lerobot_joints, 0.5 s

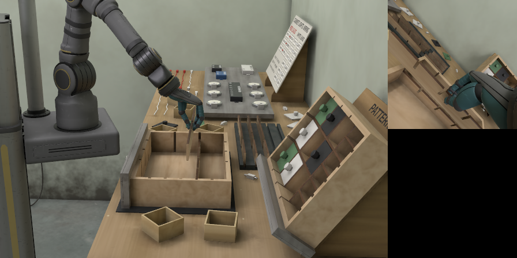R joints 50 5 -9 124 58 29 -85, 342 -301 141, 6 -3 -100, 94 -34 7, 0, tips 12 33 104, 18 45 105, 3 45 105. Torso joints 530. Base. Camera -85 -1601 593, 30 90 -32, 95 -31 1
{"j1.pos": 50.0, "j2.pos": 4.6, "j3.pos": -8.6, "j4.pos": 124.2, "j5.pos": 57.8, "j6.pos": 29.4, "j7.pos": -85.2, "grip.pos": 0, "thumb_x.pos": 12.5, "thumb_y.pos": 33.4, "thumb_z.pos": 103.7, "index_x.pos": 17.8, "index_y.pos": 45.2, "index_z.pos": 105.0, "middle_x.pos": 2.8, "middle_y.pos": 45.2, "middle_z.pos": 105.1, "t1.pos": 530.0, "forward.pos": 0.0, "left.pos": 0.0, "turn_left.pos": 0.0}

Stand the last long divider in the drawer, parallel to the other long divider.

{"j1.pos": 56.9, "j2.pos": 5.5, "j3.pos": -13.9, "j4.pos": 126.2, "j5.pos": 61.7, "j6.pos": 36.3, "j7.pos": -98.6, "grip.pos": 0, "thumb_x.pos": 19.1, "thumb_y.pos": 70.7, "thumb_z.pos": 78.0, "index_x.pos": 15.7, "index_y.pos": 19.4, "index_z.pos": 89.4, "middle_x.pos": 4.6, "middle_y.pos": 30.6, "middle_z.pos": 96.2, "t1.pos": 530.0, "forward.pos": 0.0, "left.pos": 0.0, "turn_left.pos": 0.0}
